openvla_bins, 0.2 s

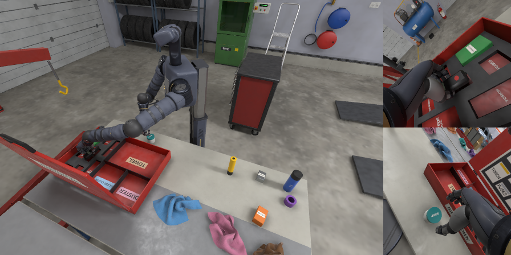R -304 14 1265, -1 74 67, 13 67 -73, 82, tips 15 -2 124, 21 96 126, 4 96 125, -12 96 122, -28 96 106. L -671 156 1191, -1 74 67, 91 29 -31, 31, tips 15 -23 124, 21 -69 125, 4 -69 125, -12 -69 121, -27 -66 109. Base. Camera 982, 1 -74 -67

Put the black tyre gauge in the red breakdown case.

128 128 128 128 128 128 219 128 128 128 128 128 128 128 128 128 128 128 128 128 128 128 128 129 128 128 127 127 43 128 128 128 128 128 128 128 128 128 128 128 128 128 128 128 128 128 128
